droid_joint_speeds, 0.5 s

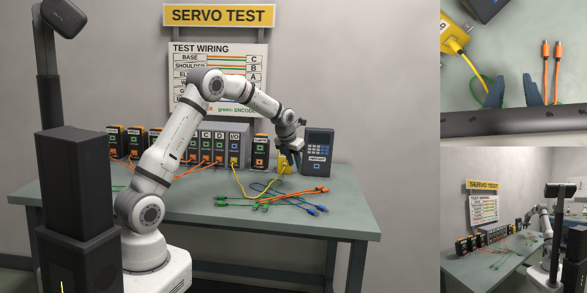R joints 21 29 88 1 37 -2, 690 -239 102, 41 -15 -90, -34 -94 -1, 28. Torso joints 386. Base. Camera -670 -654 557, 84 47 -27, 49 -87 2

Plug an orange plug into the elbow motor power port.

[0.18, 0.28, -0.25, 0.00, -0.03, 0.01, 0.74, 0.000, 0.000, 0.000, 0.000]
